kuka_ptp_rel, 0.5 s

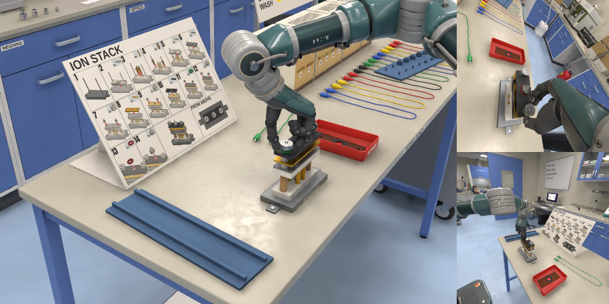R joints 114 54 -120 101 -83 114 -8, 455 -325 144, 1 1 -100, -65 -76 -2, 30, tips 15 24 124, 24 69 126, 7 69 126, -10 40 66, -21 39 59. Torso joints 677. Base. Camera 167 528 636, 38 -78 -50, -90 -44 0

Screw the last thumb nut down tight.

PTP_REL {A1 8.15, A2 14.32, A3 -4.76, A4 22.50, A5 -30.87, A6 -16.95, A7 -52.13}
SET_torso({t1 -1.0})
